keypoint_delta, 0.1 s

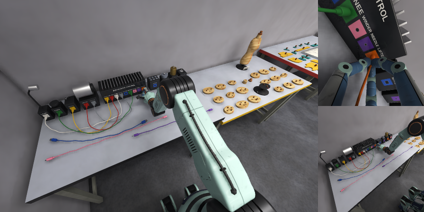R -110 633 719, -41 18 90, 72 -54 44, 2, tips 0 -8 147, 7 5 145, -9 6 147. Base. Camera 681, 0 75 67, 100 0 0

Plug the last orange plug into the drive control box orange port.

R499500507503498503497503499t500510496i502506504m510493496 B500500500
